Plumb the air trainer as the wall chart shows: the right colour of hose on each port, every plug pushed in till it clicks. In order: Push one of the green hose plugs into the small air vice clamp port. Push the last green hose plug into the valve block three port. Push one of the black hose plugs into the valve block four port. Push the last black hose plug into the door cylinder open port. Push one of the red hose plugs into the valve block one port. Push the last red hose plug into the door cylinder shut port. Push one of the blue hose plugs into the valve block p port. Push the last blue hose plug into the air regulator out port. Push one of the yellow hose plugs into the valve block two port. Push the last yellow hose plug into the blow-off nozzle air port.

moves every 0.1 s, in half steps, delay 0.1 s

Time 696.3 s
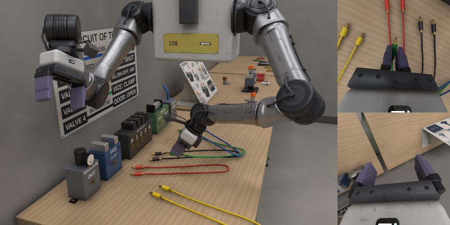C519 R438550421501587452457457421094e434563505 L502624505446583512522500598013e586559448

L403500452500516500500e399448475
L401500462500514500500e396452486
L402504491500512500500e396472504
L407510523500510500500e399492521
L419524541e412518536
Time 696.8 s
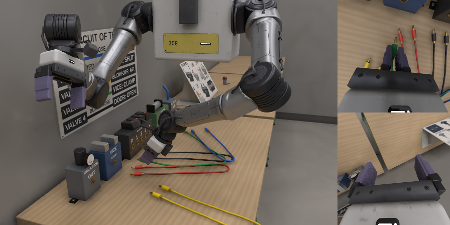C519 R438550421501587452457457421094e434563505 L476624495448583520535500594013e559548444

L434534542e431530543
L452534531
L470526517
L487514505
hold
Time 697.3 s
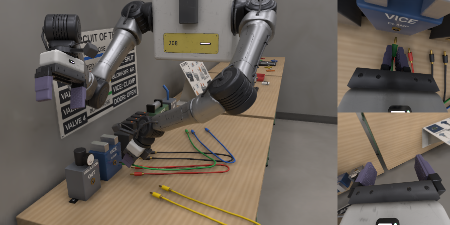C519 R438550421501588452457457421094e434563505 L460632504448583521537500593013e542553454

hold
hold
L500500500
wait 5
L493498501498498499500
L485498504498496499500
L480498506
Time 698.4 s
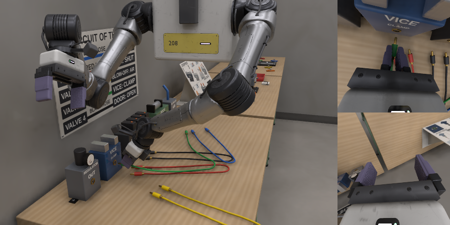C519 R438550421502587452457457421094e434563505 L460632504448583520537500593013e542553454

L482498505500498500500
L484498506
L483500508
L481498508
L478496509501500503500
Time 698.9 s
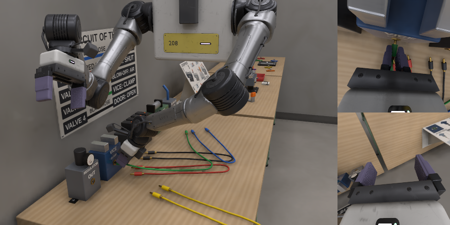C519 R438550421502587452457457421094e434563505 L455632505448583519535500594013e538554456

L470494512
L472494513502500505500
L472494513
L475494510
L488496506503502504500
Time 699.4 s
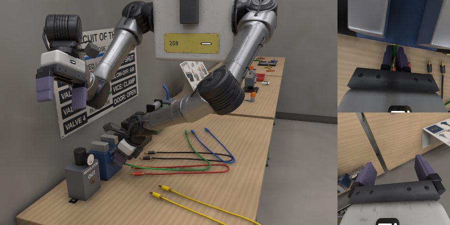C519 R439550421502587452457457421094e434563505 L453632506449584519535500594013e535554458

L496498503501502503500
L503500499500500500500
L505502498
L506502496
hold
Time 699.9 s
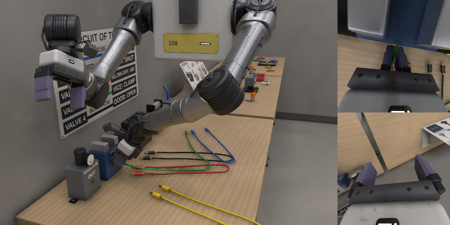C519 R438550421501588452457457421094e434563505 L453632506448584519535500594013e536554457

hold
L503500499500500500500
hold
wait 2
L500500500
hold
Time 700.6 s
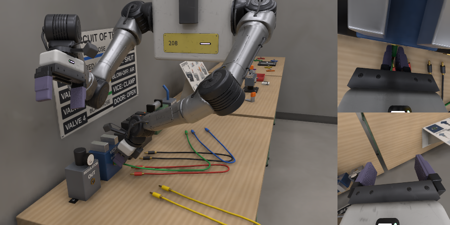C519 R438550421502588452457457421094e434563505 L453632506448583519535500594013e536554458

hold
hold
L500500500500500500511
hold
hold
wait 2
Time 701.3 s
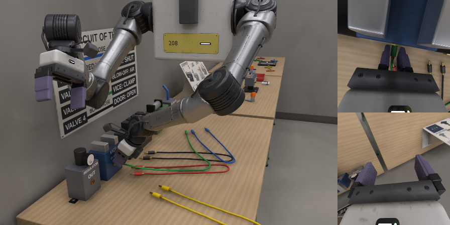C519 R438550421502587452457457421094e434563505 L453632506448583519535500594024e536554458

hold
L503496499
L516482494498500499500
L529464494499502497500
L544450505501506498500
L552446527500512500500
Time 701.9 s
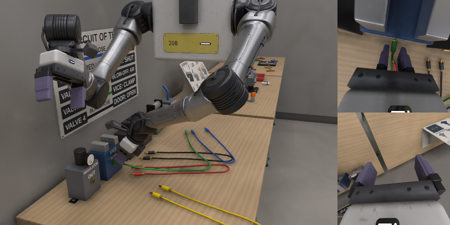C519 R438550421502587452457457421094e434563505 L456628506449584519536500593024e539552455

L557464558500520500500
L559486581500526500500e503500499
L558498594502530501500e494508508
L558500594502532501500e488510512
L556500593500534500500
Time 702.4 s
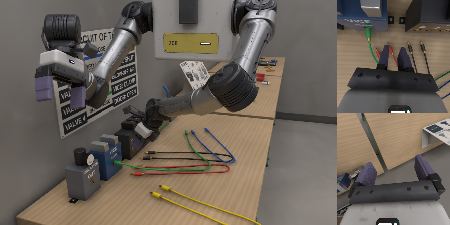C519 R438550421502588452457457421094e434563505 L471620521453584528552500585024e542550451

L556500593500536500500
L555500590500538500500
L556500588502538501500
L556500588502536501500
L556500588501536498500e482532534
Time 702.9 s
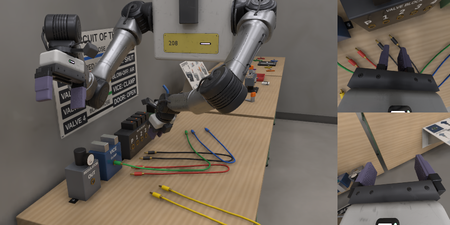C519 R438550421502588452457457421094e434563505 L486620545464583542577501564024e536553457

L556500588501536498500e501554540
L557500589500536500500e517570548
L559498590500534500500e525576556
L557500591500532500500e529578565
L557506589500530500500e529576569
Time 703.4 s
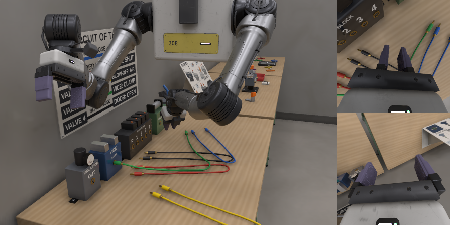C519 R438550421502588452457457421094e434563505 L501620568480583552593500536024e537567468

L559512585500528500500e530570572
L555516577500524500500e538564569
L547518564502518501500e544556565
L533516547e533538547
L521512530500502500500e517520530
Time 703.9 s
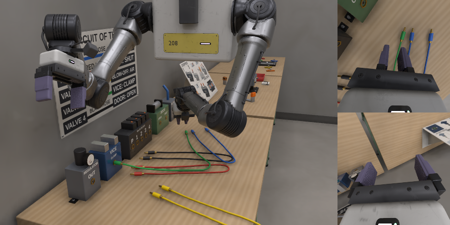C519 R438550421502588452457457420094e434563505 L516623589492583556599500513024e547585486

L509506513e505508513
Le501502503
hold
hold
hold
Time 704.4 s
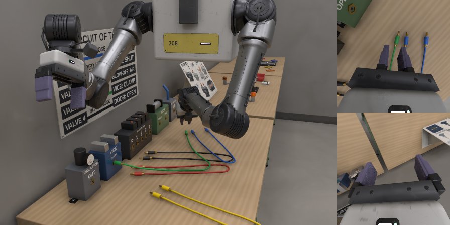C519 R438550421502587452457457421094e434563505 L519625593493583556599501512024e549588490

L502516510500504500500e515512516
L507532519500508500500e526520530
L511548529501512498500e524522538
L511554529500514500500e528524544
L506554525e539526545
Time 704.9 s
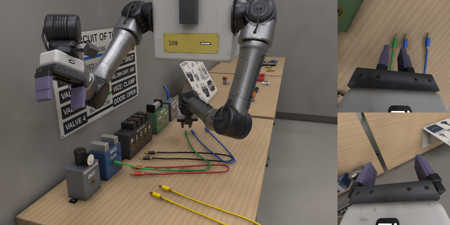C519 R438550421502588452457457421094e434563505 L520633597497583556600500505024e553591495

L505548518500502500495e542524542
L503538512e527514528
L501528507e510506516
Le501502507
L500504500
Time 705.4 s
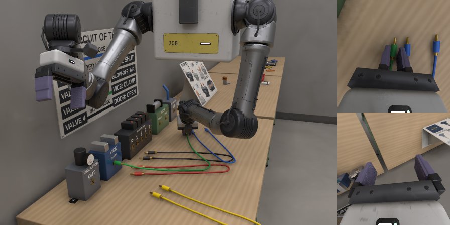C519 R438550421502587452457457421094e434563505 L521643601498583556600500503019e560596503

L500502500500500500481
hold
hold
hold
hold
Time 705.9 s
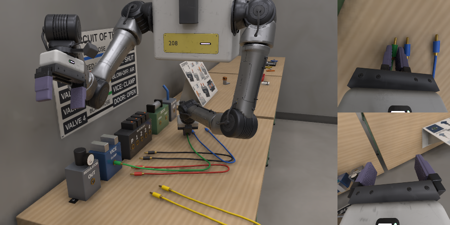C519 R438550421502588452457457421094e434563505 L521643601499583556600500503013e560596503

hold
L498482499
L498458499500498500500
L496436498500486500500
L494430495500472500500
L485438484500464500500
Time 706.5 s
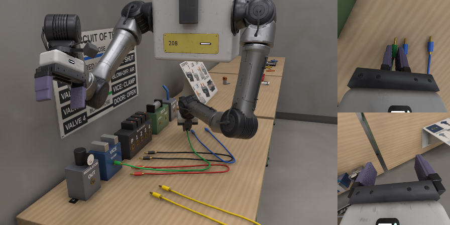C519 R438550421501587452457457421094e434563505 L521635601496583556600500507013e561596503

L475454473500462500500
L469472463500462500500
L466486460500462500500
L467496458500462500500
L467502458500462500500
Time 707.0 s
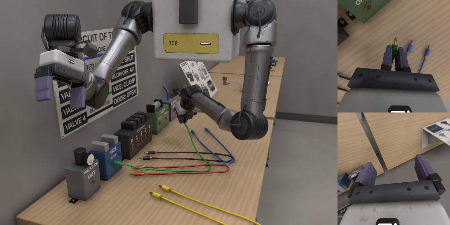C519 R438550421502587452457457421094e434563505 L514624593478583552592500540013e570597503

L467504458500464500500
L467502458500464500500
L466500455499462502500
L466502455499462502500
L466502455500462500500
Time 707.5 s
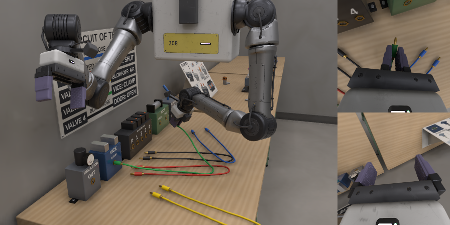C519 R438550421502587452457457421094e434563505 L505624582462583541573500568013e579598504

L465502452500462500500
L461504451500464500500e508502511
L455510450500464500500e498502510
L445520461500470500500
L443530475500478500500
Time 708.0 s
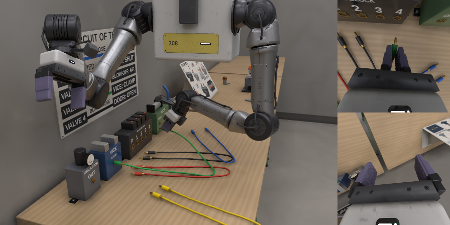C519 R438550421502587452457457421094e434563505 L495626570450583527546499589013e582599508

L453530491
L469524501
L486514502
hold
hold
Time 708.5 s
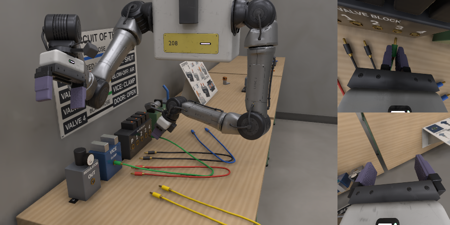C519 R438550421501588452457457421094e434563505 L484632567448583522537499593013e576599511

hold
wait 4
L494498504498496499500
L488498507496494498500
L482498509
L481498508
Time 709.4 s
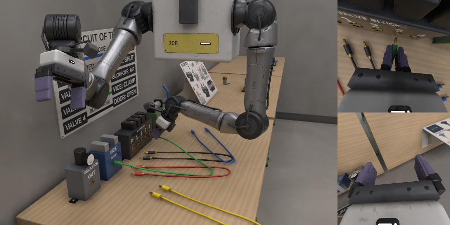C519 R438550421502588452457457421094e434563505 L483632568448583519535501594013e575600513

L482498505
L483498508
L481498507
L476496509503500504500
L473494511
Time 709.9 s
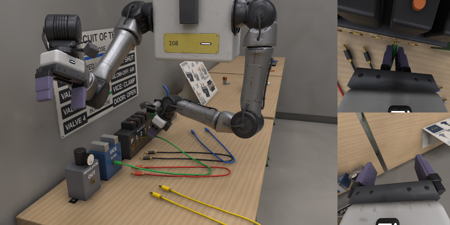C519 R438550421502587452457457421094e434563505 L479632569448584519535501594013e571600516

L471492511502500505500
L471492511
L476494509
L488496506
L496498503501498503500
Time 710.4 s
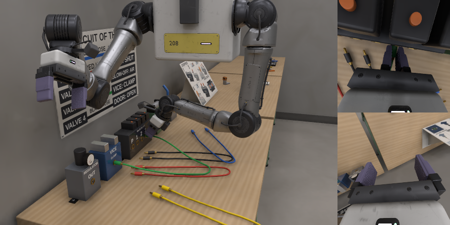C519 R439550421502587452457457421094e434563505 L477632570449584519535501594013e569600517

L500500500
L504502500500500500500
L505502498
hold
L505502498501500498500
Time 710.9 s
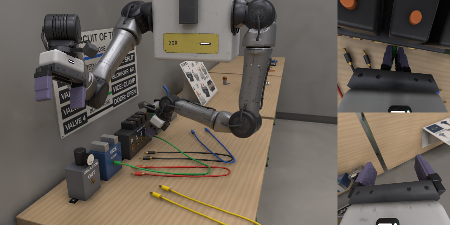C519 R438550421501587452457457421094e434563505 L478632570448583519535501594013e570600517

hold
hold
L503500499500500500500
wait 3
L500500500
hold
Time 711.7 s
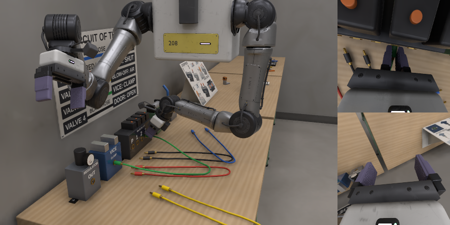C519 R438550421501588452457457421094e434563505 L478632570448583519535500594013e570600517

hold
hold
L500500500500500500511
hold
hold
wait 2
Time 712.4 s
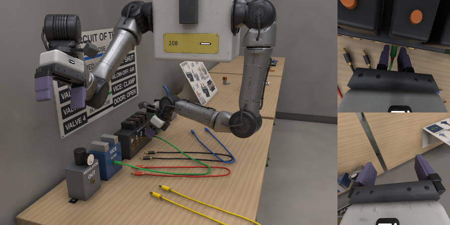C519 R438550421502587452457457421094e434563505 L478632570448583519535500594024e570600517

L511488496
L524472491499500497500
L532462480499494497500
L534460465500484500500
L529472456502474501500
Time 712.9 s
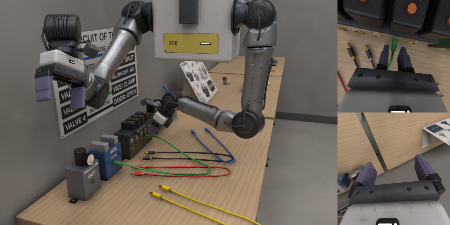C519 R438550421502587452457457421094e434563505 L482627568448584518534500594024e573600515

L524488454502466501500
L516502452499464502500
L512508451499462502500
L511510452499470502500e528498502
L508508460500484500500
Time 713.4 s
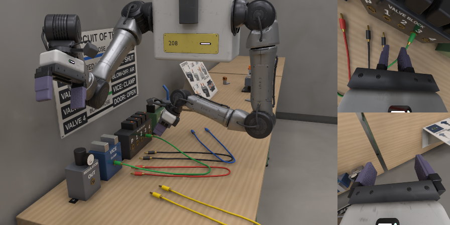C519 R438550421502588452457457421094e434563505 L487624555444583503505500600024e585600518

L505504471
L502502487
hold
hold
hold
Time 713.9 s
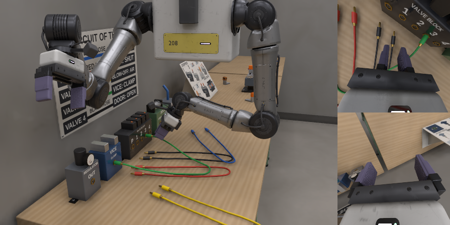C519 R438550421502588452457457421094e434563505 L488625549444583499498500600024e587600515

L493516501500498500500
L484532501
L477548502499498502500
L475554501499496502500
L481554502
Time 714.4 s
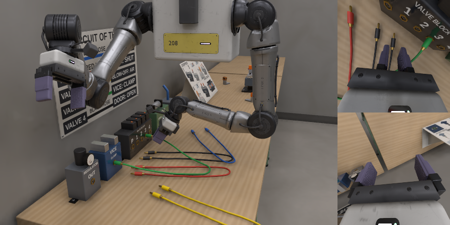C519 R438550421502588452457457421094e434563505 L485631549444583498497500600024e585600517

L487546500502500501495
L489536499
L493526497500500500500
hold
L500504500
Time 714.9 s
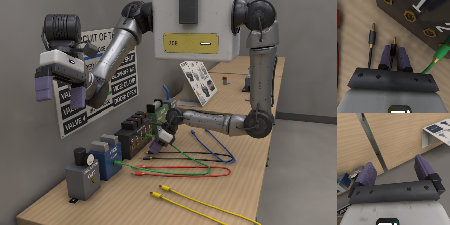C519 R438550421501587452457457421094e434563505 L482642550443582498496500600019e583600519

L500502500500500500481
hold
hold
hold
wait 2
L507484499501502498500e502500487
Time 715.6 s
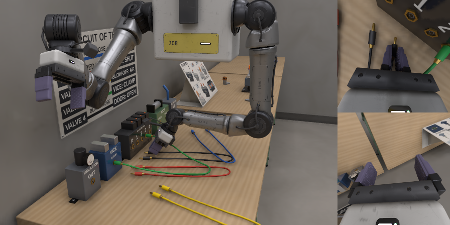C519 R438550421502587452457457421094e434563505 L482643549443582497496500600013e583600519

L514460498500504500500e507498481
L520436500500514500500
L526426510500524500500
L531440537500532500500
L534462565500536500500
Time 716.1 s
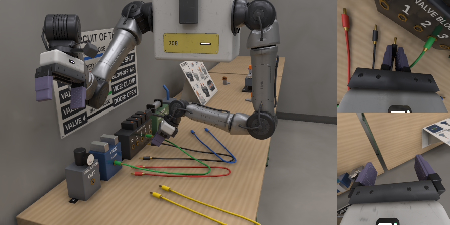C519 R438550421502587452457457421094e434563505 L486631550443582503505500600013e585599513

L532486586500536500500e495502502
L524502593500534500500e488502512
L506516585502526501500e479504526
L488526572502516501500e472504531
L479528545
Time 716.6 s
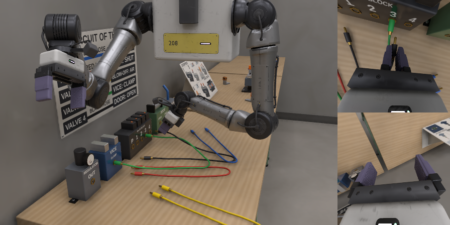C519 R438550421502587452457457421094e434563505 L492628570446582519534500594013e583600515

L478520523
L486510507
hold
hold
hold
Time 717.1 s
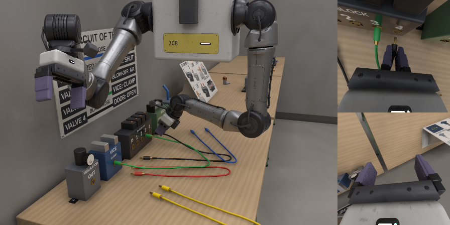C519 R438550421502587452457457421094e434563505 L488632577447582521537500593013e579600519

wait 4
L495500502499500497500
L491500505
L486498507499502497500
L483500508
L481500507500500500500
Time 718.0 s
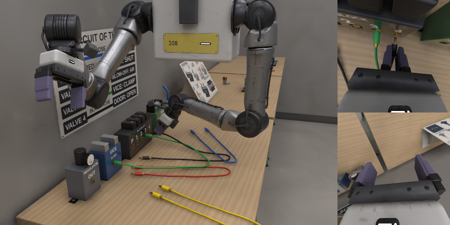C519 R438550421502588452457457421094e434563505 L487632578448583521538500593013e576600520

L481498507
L481498507
L477496507501500503500
L471496511502500505500
L472494509
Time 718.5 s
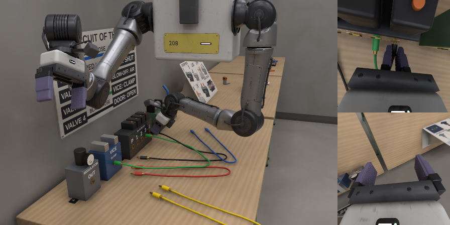C519 R438550421502587452457457421094e434563505 L483632579449583521538500593013e572600522

L472492509
L475494510
L489496504
L496498503501500503500
L503500499
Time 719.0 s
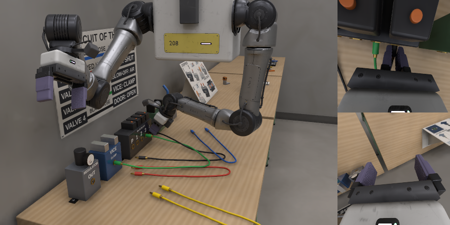C519 R439550421502587452457457421094e434563505 L482632580449583521538500593013e571600523

L505502498500500500500
hold
hold
L505502498498500499511
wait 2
L505502498501500498500
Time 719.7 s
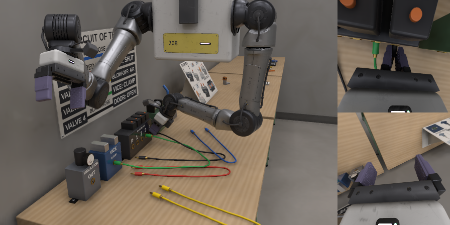C519 R438550421501588452457457421094e434563505 L482632580448583521537500593013e572600523

L505500498
hold
L505490498
L516474494e508500488
L522460477500498500500e514500476
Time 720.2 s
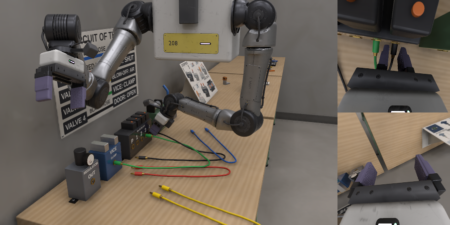C519 R438550421502588452457457421094e434563505 L483631579449583521537500593024e573600522

L519452451500496500500
L506460426500490500500
L486478407499484502500
L474498399499482502500
L472506396501480503500
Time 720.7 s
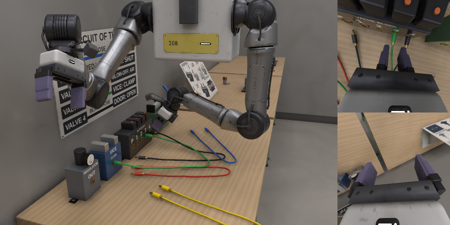C519 R438550421502587452457457421094e434563505 L485622565447583517531500595024e577600513

L479510399501482503500e510490451
L486512407499484502500
L494512424500490500500
L498510448
L498508471
